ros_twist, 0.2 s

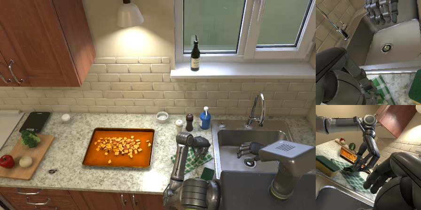R 545 -39 988, 11 60 -79, 15 78 61, 40, tips 18 26 148, 25 84 149, 5 84 149, -15 85 145, -33 88 130. L 567 198 981, 2 -5 -100, -56 83 -5, 0, tips 17 -44 149, 25 -60 150, 5 -60 149, -15 -58 145, -33 -60 130. Camera -384 311 2292, 73 11 -68, 9 -99 -7

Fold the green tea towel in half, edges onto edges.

right_twist: {linear: {x: 0.000, y: 0.000, z: 0.000}, angular: {x: 0.00, y: 0.00, z: 0.00}}
right_gripper: {position: 0.040}
right_thumb: {thumb_x: 0.000, thumb_y: 0.000, thumb_z: 0.000}
right_index: {index_x: 0.000, index_y: 0.000, index_z: 0.000}
right_middle: {middle_x: 0.000, middle_y: 0.000, middle_z: 0.000}
right_ring: {ring_x: 0.000, ring_y: 0.000, ring_z: 0.000}
right_little: {little_x: 0.000, little_y: 0.000, little_z: 0.000}
left_twist: {linear: {x: 0.017, y: -0.037, z: -0.057}, angular: {x: 0.00, y: 0.00, z: 0.00}}
left_gripper: {position: 0.000}
left_thumb: {thumb_x: 0.000, thumb_y: 0.000, thumb_z: 0.000}
left_index: {index_x: 0.000, index_y: 0.000, index_z: 0.000}
left_middle: {middle_x: 0.000, middle_y: 0.000, middle_z: 0.000}
left_ring: {ring_x: 0.000, ring_y: 0.000, ring_z: 0.000}
left_little: {little_x: 0.000, little_y: 0.000, little_z: 0.000}
